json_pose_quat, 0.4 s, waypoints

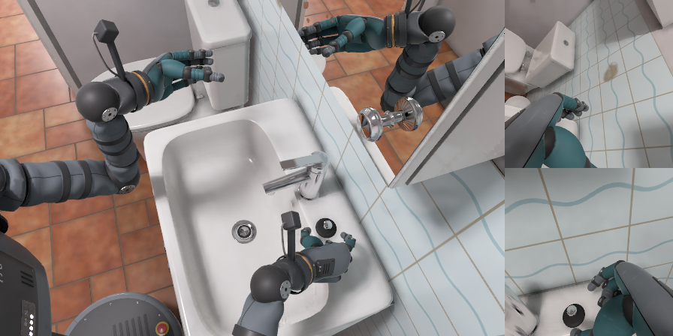R 632 -6 222, 31 62 -72, 90 -44 0, 39, tips 15 10 124, 16 84 125, 6 44 74, -10 40 66, -21 39 59. L 493 306 434, 98 -11 -15, -4 -91 40, 96, tips 15 12 123, 21 -106 124, 4 -106 125, -13 -107 122, -28 -104 102. Camera 399 -198 928, 17 47 -86, 95 -32 1
{"right": {"position": [0.632, -0.006, 0.222], "rotation": [0.197, -0.788, -0.489, -0.319], "gripper": 0.039, "thumb": [0.015, 0.010, 0.124], "index": [0.016, 0.084, 0.125], "middle": [0.006, 0.044, 0.074], "ring": [-0.010, 0.040, 0.066], "little": [-0.021, 0.039, 0.059]}, "left": {"position": [0.493, 0.306, 0.434], "rotation": [0.170, 0.750, 0.118, 0.629], "gripper": 0.096, "thumb": [0.015, 0.012, 0.123], "index": [0.021, -0.106, 0.124], "middle": [0.004, -0.106, 0.125], "ring": [-0.013, -0.107, 0.122], "little": [-0.028, -0.104, 0.102]}}

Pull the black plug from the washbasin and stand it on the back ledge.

{"right": {"position": [0.611, -0.017, 0.254], "rotation": [0.198, -0.787, -0.490, -0.318], "thumb": [0.015, 0.009, 0.124]}}
